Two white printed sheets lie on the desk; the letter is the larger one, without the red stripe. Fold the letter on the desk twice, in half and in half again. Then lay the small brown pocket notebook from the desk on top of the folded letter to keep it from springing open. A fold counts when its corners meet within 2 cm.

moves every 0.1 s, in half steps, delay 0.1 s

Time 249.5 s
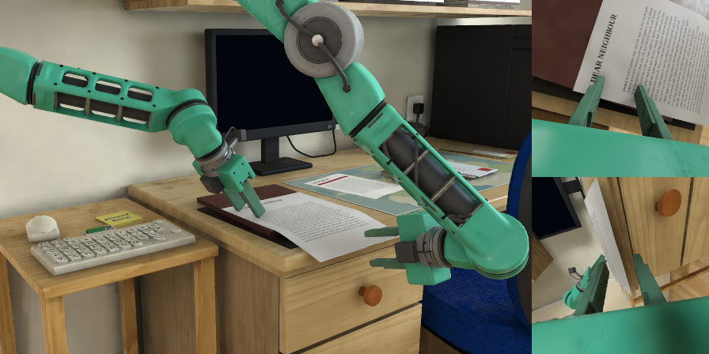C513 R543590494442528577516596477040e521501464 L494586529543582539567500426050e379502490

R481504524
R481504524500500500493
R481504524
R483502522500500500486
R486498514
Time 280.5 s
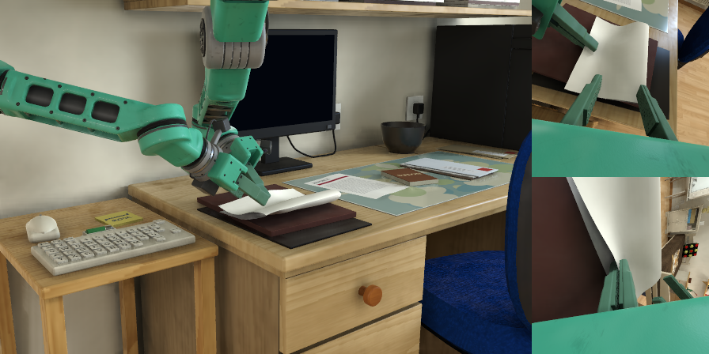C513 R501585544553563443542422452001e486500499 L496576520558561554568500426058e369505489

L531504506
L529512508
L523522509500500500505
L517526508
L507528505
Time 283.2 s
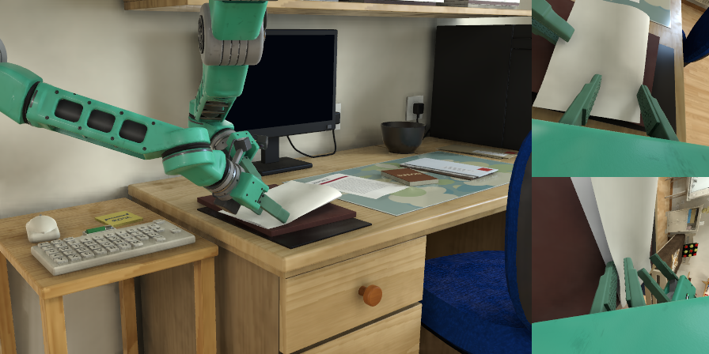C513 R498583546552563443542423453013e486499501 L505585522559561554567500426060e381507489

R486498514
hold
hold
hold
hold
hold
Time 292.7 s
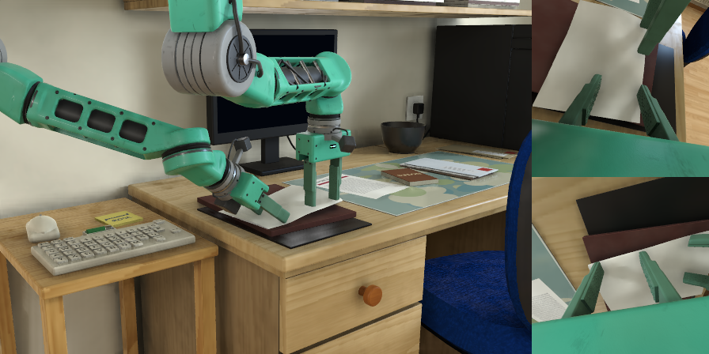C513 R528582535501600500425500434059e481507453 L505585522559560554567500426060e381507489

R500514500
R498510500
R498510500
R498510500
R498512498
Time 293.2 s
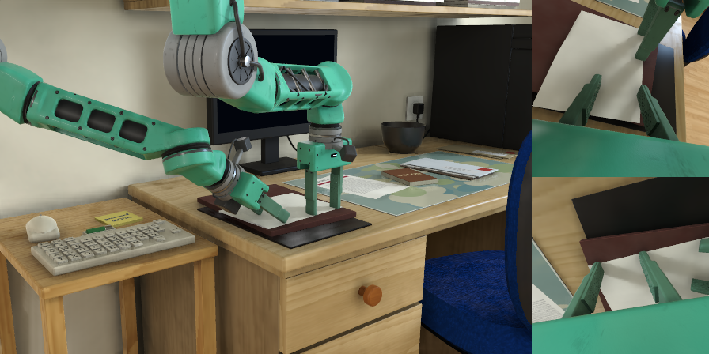C513 R529586535501600499425500434059e482507454 L505585522559560554567500426060e381507489

R498516498
R498518498
R498520498
hold
hold
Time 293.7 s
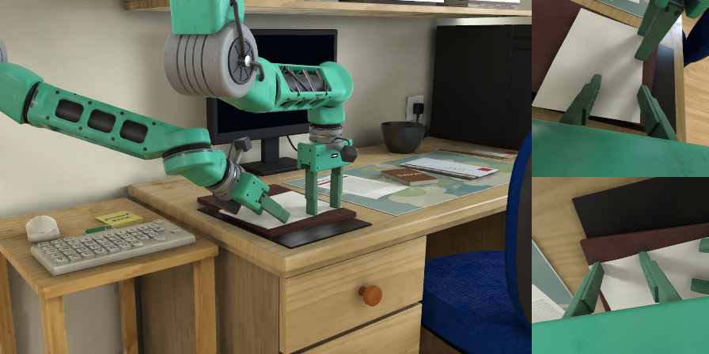C513 R529586535500600500425500433059e482507454 L505585522559560554567500426060e381507489

hold
L490508499
R496516497 L490504499
R496514497 L490496499
R496512497 L490488497
R496510497 L494478497500500502495
L495474495500500500500
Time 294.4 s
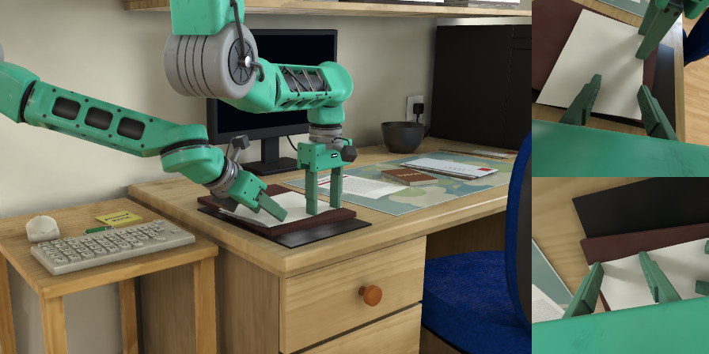C513 R529586535501600500425500433059e482507454 L504584522558561553567501426060e380507489

L493472495500500498489
L487474492
L487472490502500498485
L485476490502500498500
L485478492501500496497
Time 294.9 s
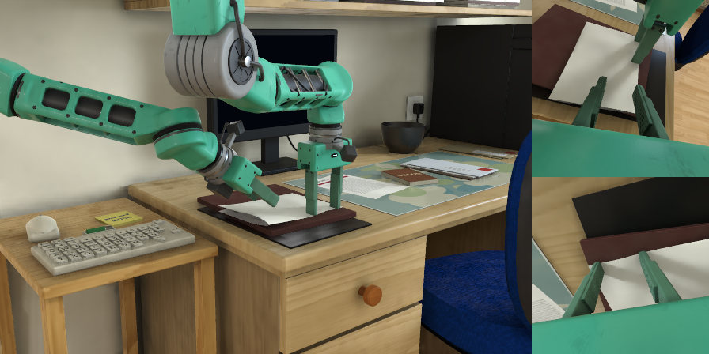C513 R529586535501600500425500433059e482507454 L502577520559560554567500426043e375506489

L487484494
L489490494
L495494495
L496498497
hold
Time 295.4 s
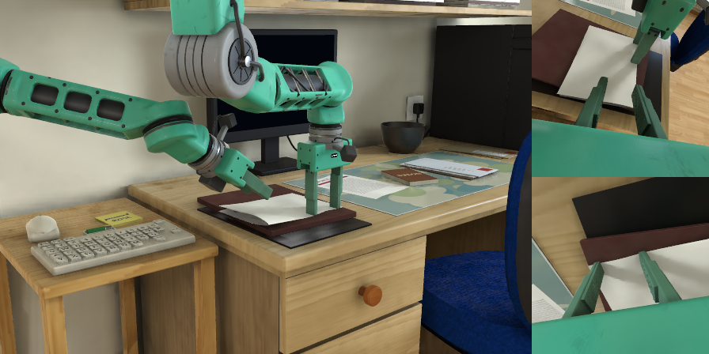C513 R529586535501600500425500433059e482507454 L499574518560559554567499426040e371505489

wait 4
L498502500
hold
L498500500502500500500
L498500500
hold
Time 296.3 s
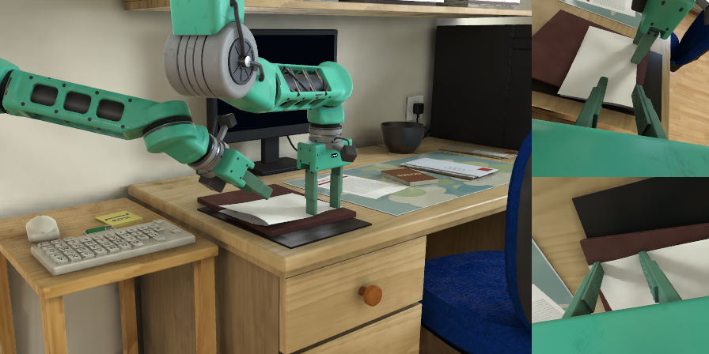C513 R529586535501600500425500433059e482507454 L499573518560559554567500426040e371505489

hold
R496510497500496500500
R496510497500490500500
R496510499500484500500
R496510499500480500500
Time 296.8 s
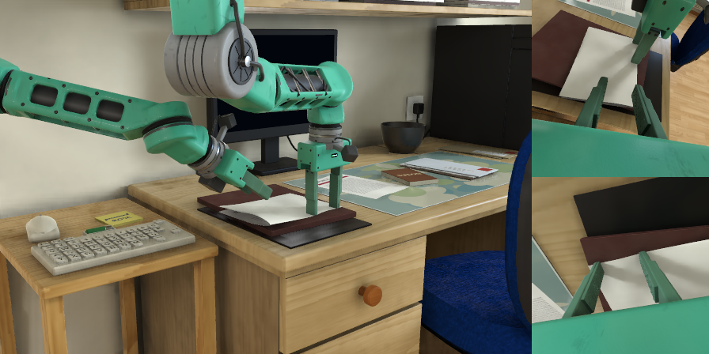C513 R529586536500600500428500430059e482507454 L499574518560559554567500426040e371505489

R498510500500474500500
R498508500498472500500
R498510500498470498500
R496510501500470500500
R494510501500470500500
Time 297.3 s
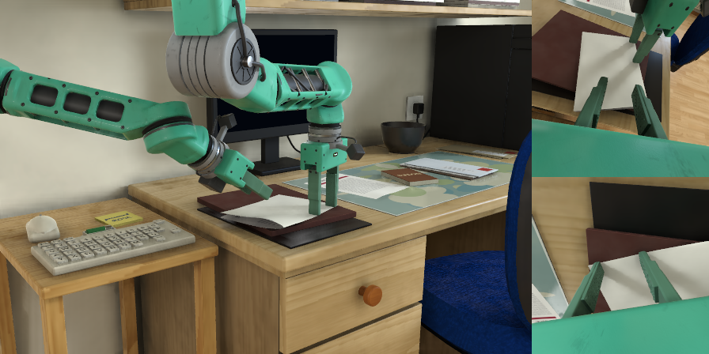C513 R528586537501600500446500416059e482507455 L499574518560559554567500426040e371505489

R496510499500470500500
R496508497500470500500
R498508498500470500500 L500500500500500500503
R498508500500470498500 L500500500500500500503
R498508502500470498500 L502502502500500500497
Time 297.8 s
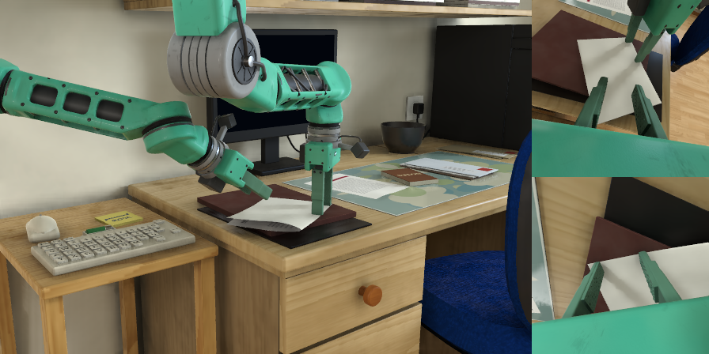C513 R528586537500600500469500405059e483507455 L499574518560559554567500426040e371505489

R498508502500470500500 L501502504
R498508500500470500500 L501504506500500498495
R498508500500470500500 L503504506500502498505
R496510499500470500500 L503506506500502500490
R498510502500470500500 L503504506500502500500
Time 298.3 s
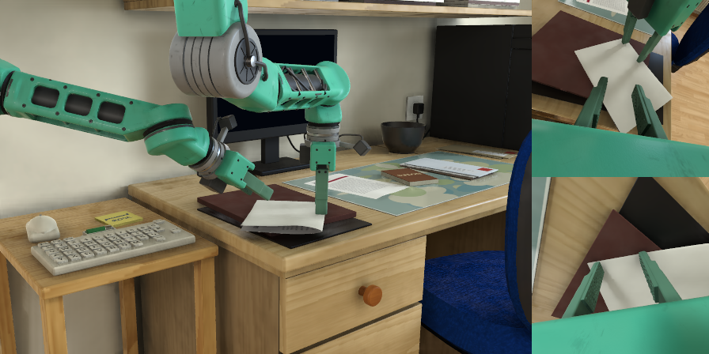C513 R527586538500600500494500400059e483507456 L500574520561558554567500425040e371505489

R498508502500470498500 L503504506
R496508501500470498500 L501506508502502498500
R496508499500468500500 L503504508502502498495
R498508500500468500500 L503504508
R498508500500470500500 L505502507
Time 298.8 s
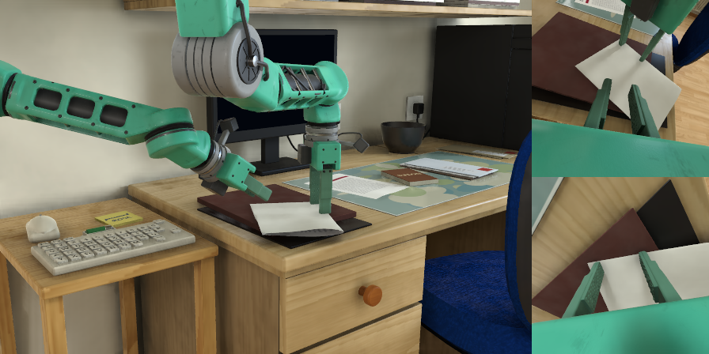C513 R527586539501600501520500402059e484507456 L501575522562557554566500425028e372506489

R498508502500470500500 L505504507500502500500
R496508501500470500500 L503504508500502498496
R496508501500470500500 L503504508500502498500
R496508499500470500500 L503506508
R496508499500472500500 L503504506502502500500
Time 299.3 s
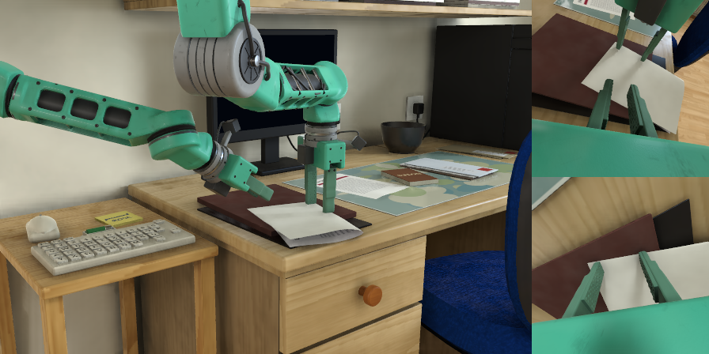C513 R526586539501600501544500410059e484507457 L502576524563557553565499424024e373506489

R498508500500474500500 L501504506
R498508500500480500500 L499504504
R498508498500486500500 L501502504500500500503
R496508497500492500500 L502502502500500498503
L500500500500500498503
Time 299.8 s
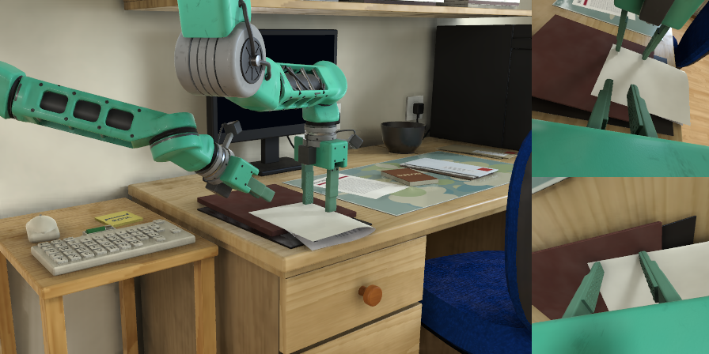C513 R526586540501600501559500419059e485507457 L503577525564556553564500423024e374506489

L498500498500500500503
L500498498500500500497
hold
hold
hold
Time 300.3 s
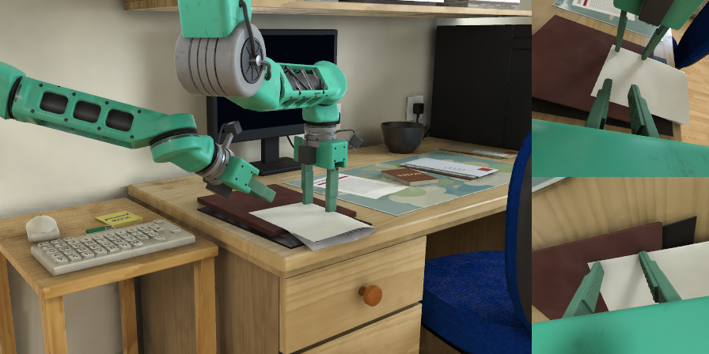C513 R526586540501600501559500420059e485507457 L503577525564556553564500423025e374506489

hold
hold
R499508496500496500500 L500506502500502500500
R499508494 L501510504
R499508494500494500500 L503514506500502500500
R501508492500494500500 L505514505500502500500
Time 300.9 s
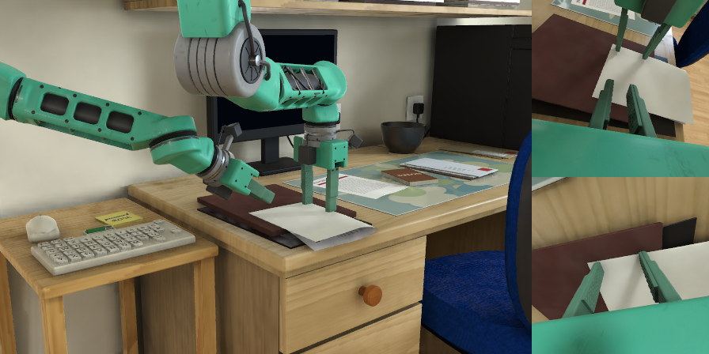C513 R526586540501600501561500421059e485507457 L503578526564556553563500423022e374506489

R501508492500494502500 L503516504500504502500
R499508492500494502500 L503514504
R499508492500494500500 L503512504500502500500
R501510492 L504512503500502500500
hold
